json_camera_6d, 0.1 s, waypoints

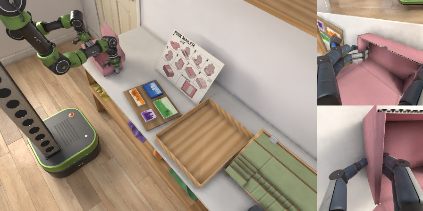R -310 -245 1501, -25 35 90, -60 -79 15, 4, tips 0 -12 142, 12 9 143, -12 8 143. L -422 -339 1425, 39 79 46, -53 -21 82, 126, tips 0 110 120, 12 -50 147, -12 -48 147. Base. Camera 1089, 4 -60 -80
{"right": {"position": [-0.310, -0.245, 1.501], "rotation": [-0.765, 0.501, -0.405, -0.596, -0.789, 0.149], "gripper": 0.004, "thumb": [0.000, -0.012, 0.142], "index": [0.012, 0.009, 0.143], "middle": [-0.012, 0.008, 0.143]}, "left": {"position": [-0.422, -0.339, 1.425], "rotation": [-0.748, 0.569, -0.341, -0.534, -0.211, 0.819], "gripper": 0.126, "thumb": [0.000, 0.110, 0.120], "index": [0.012, -0.050, 0.147], "middle": [-0.012, -0.048, 0.147]}, "base": [0.000, 0.000, 0.000]}

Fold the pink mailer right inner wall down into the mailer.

{"right": {"position": [-0.316, -0.245, 1.504], "rotation": [-0.761, 0.500, -0.412, -0.594, -0.793, 0.134], "gripper": 0.001, "thumb": [0.000, 0.010, 0.131], "index": [0.012, -0.002, 0.138], "middle": [-0.012, -0.002, 0.138]}, "left": {"position": [-0.436, -0.354, 1.429], "rotation": [-0.754, 0.566, -0.333, -0.505, -0.177, 0.845], "gripper": 0.126, "thumb": [0.000, 0.102, 0.127], "index": [0.012, -0.045, 0.147], "middle": [-0.012, -0.042, 0.147]}, "base": [0.001, 0.000, 0.000]}
